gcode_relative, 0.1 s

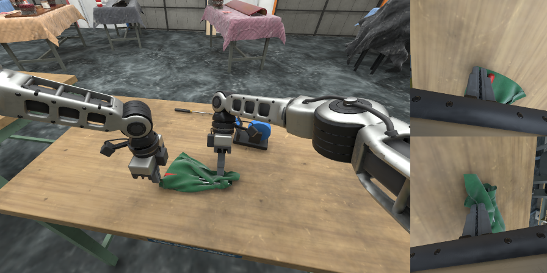R 446 -29 874, -53 2 -85, -85 4 53, 2. L 401 157 893, 0 0 -100, 100 -4 0, 2. Base. Camera 123 4 1316, 73 3 -68, 5 -100 0

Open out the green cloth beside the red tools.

T1 G91 G1 X0.0 Y0.0 Z0.0 A0.0 B0.0 C0.0 S0.0
T2 G91 G1 X-3.1 Y-1.0 Z4.0 A0.0 B0.0 C0.0 S2.8
